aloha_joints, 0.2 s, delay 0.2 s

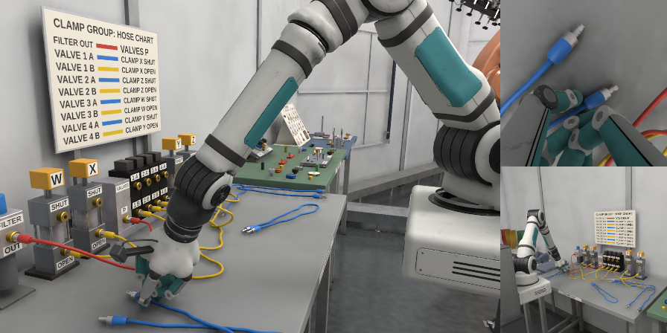R joints -38 35 108 -48 21 158, 575 322 18, 46 2 -89, 22 -97 9, 23, tips 0 -16 147, -20 6 93, 15 21 146, -9 14 147, 12 4 125. Torso joints 670. Base. Camera 159 806 393, 40 -89 -22, -91 -41 1
[-0.668, 0.613, 1.885, -0.844, 0.364, 2.755, 0.15, 0.000, -0.016, 0.147, -0.020, 0.006, 0.093, 0.015, 0.021, 0.146, -0.009, 0.014, 0.147, 0.012, 0.004, 0.125, 0.670, 0.000, 0.000, 0.000]

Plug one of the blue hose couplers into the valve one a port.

[-0.667, 0.619, 1.883, -0.851, 0.361, 2.761, 0.15, 0.000, -0.016, 0.146, -0.020, 0.006, 0.093, 0.015, 0.021, 0.146, -0.012, 0.013, 0.146, 0.012, 0.004, 0.124, 0.670, 0.000, 0.000, 0.000]
